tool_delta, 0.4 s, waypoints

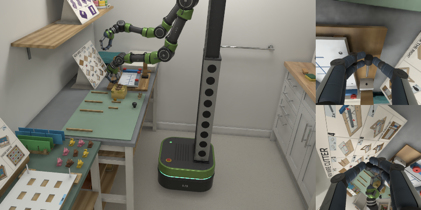R -424 711 2378, -36 85 -38, 76 51 41, 9, tips 0 -14 146, 12 11 146, -12 14 147. L -323 897 2123, -4 95 30, -99 -7 9, 14, tips 0 16 145, 12 -14 146, -12 -14 146. Base. Camera 949, 1 46 89, 100 -3 0

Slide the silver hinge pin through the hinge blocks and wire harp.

R499500500500500500497t500502499i500501500m500495498 L483501506500500500486t500485494i500513495m500511496 B500500500
